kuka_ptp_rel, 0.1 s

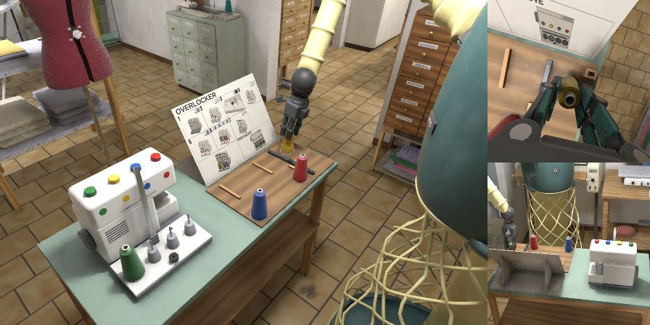R joints 128 43 5 125 -117 -31 107, 563 -399 104, 16 -7 -99, -42 -91 0, 35. Torso joints 780. Camera 402 705 794, 24 -76 -61, -95 -30 0

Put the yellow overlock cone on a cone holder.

PTP_REL {A1 1.26, A2 -0.34, A3 -0.62, A4 0.39, A5 1.23, A6 0.27, A7 -0.87}
GRIP(27.2)
